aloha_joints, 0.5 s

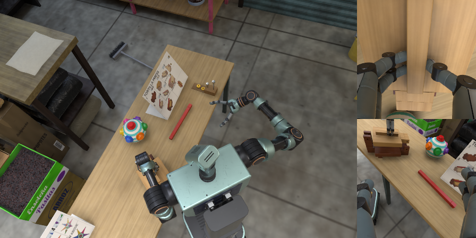R joints -4 57 102 116 -70 -4, 453 -273 350, 21 86 -47, 96 -9 27, 126, tips 0 -75 146, 12 74 147, -12 74 147. L joints -5 2 111 3 -107 -80, 379 240 143, -3 -2 -100, -15 99 -1, 22, tips 0 20 144, 12 -19 146, -12 -19 146. Torso joints 893. Base. Camera -234 132 1845, 45 -11 -88, -42 -90 -11
[-0.086, 0.032, 1.932, 0.054, -1.873, -1.402, 0.17, 0.000, 0.020, 0.144, 0.012, -0.019, 0.146, -0.012, -0.019, 0.146, -0.078, 0.987, 1.784, 2.018, -1.223, -0.072, 1.00, 0.000, -0.075, 0.146, 0.012, 0.074, 0.147, -0.012, 0.074, 0.147, 0.893, 0.000, 0.000, 0.000]

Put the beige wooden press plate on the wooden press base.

[-0.100, 0.034, 1.903, 0.057, -1.834, -1.407, 0.06, 0.000, -0.008, 0.131, 0.012, 0.003, 0.137, -0.012, 0.003, 0.137, -0.080, 0.988, 1.784, 2.020, -1.222, -0.074, 1.00, 0.000, -0.075, 0.146, 0.012, 0.074, 0.147, -0.012, 0.074, 0.147, 0.893, 0.000, 0.000, 0.000]
